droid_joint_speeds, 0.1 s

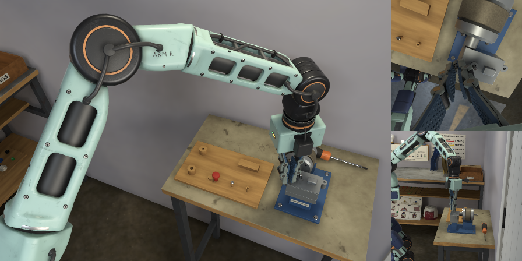R joints 18 45 -45 86 34 62 -88, 408 -412 115, 1 -1 -100, 30 -95 2, 7. Torso joints 330. Base. Camera -95 -310 773, 69 15 -71, 14 -99 -8

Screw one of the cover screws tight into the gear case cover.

[-0.01, 0.01, -0.03, 0.00, 0.02, 0.01, 0.16, 1.00, 0.000, 0.000, 0.000, 0.00]
